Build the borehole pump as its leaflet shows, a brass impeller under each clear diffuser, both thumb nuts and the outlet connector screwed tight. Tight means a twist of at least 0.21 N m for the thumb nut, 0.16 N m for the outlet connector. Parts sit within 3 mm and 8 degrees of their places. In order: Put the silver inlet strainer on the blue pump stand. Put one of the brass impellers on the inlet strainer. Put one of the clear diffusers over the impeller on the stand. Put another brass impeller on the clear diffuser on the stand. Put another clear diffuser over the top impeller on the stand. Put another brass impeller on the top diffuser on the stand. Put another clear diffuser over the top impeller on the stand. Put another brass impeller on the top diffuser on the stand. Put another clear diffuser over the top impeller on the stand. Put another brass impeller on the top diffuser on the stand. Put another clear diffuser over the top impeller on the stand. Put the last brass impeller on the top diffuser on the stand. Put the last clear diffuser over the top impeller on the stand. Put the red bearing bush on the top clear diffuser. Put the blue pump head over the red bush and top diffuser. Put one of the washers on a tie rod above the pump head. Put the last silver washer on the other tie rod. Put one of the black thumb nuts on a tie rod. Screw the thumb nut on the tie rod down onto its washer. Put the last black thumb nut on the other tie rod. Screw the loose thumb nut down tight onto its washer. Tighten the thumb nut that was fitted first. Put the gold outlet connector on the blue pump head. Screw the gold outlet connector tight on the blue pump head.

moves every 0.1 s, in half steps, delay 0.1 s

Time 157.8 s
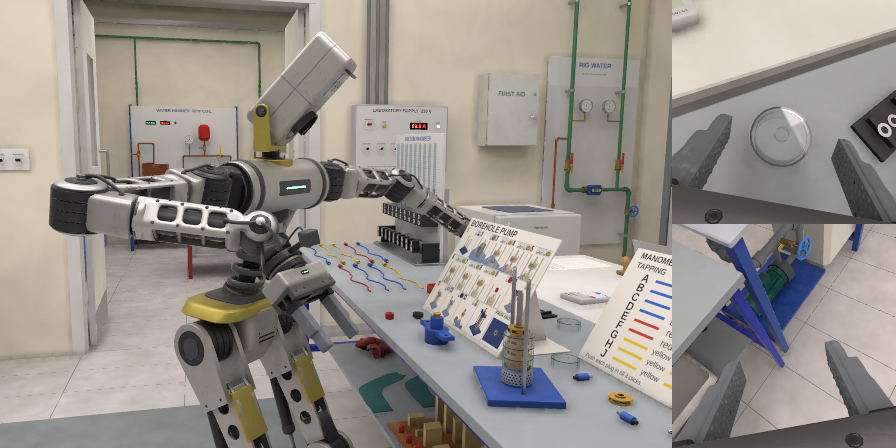C507 R503572467561569462447500415065e398523487 L645605695567569472462500408082e549530696

L519534491
L513536494
L506532497
L502520500
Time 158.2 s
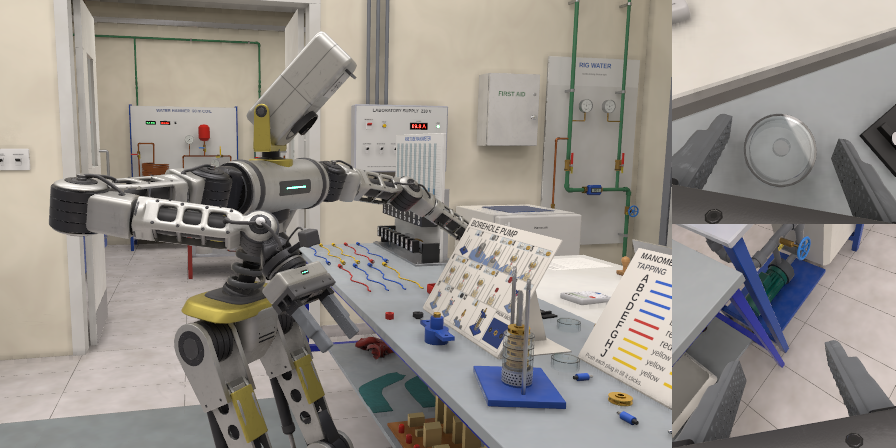C507 R503572467561569462447500415065e398523487 L648612693567569472461500408082e553537690

L500512502
hold
hold
hold
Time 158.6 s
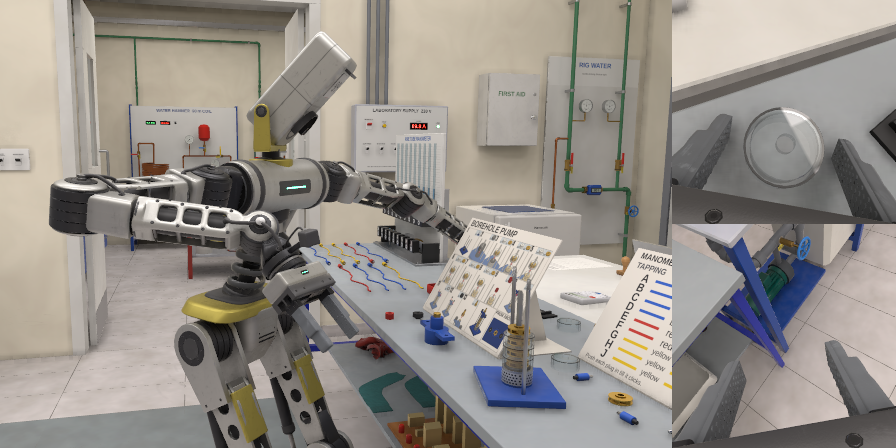C507 R503572467561569462447500415065e398523487 L648614693567569472462500408082e553538689

L500500500500500502467
hold
hold
hold
